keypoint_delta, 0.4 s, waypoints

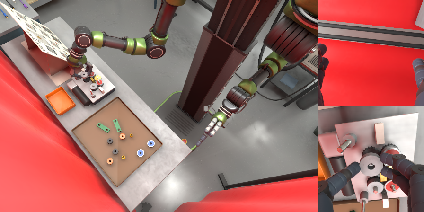R -341 906 609, 1 100 1, 76 -1 66, 28, tips 0 -24 145, 12 21 147, -12 21 146. L 239 786 235, -66 -7 -74, -5 100 -5, 126, tips 0 75 145, 12 -74 147, -12 -74 147. Base. Camera 1857, 6 90 43, 100 -7 0

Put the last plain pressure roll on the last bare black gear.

R502510496512500515489500495t500508498i500493498m500494498 L500500500500500500500500500i500500500m500500500
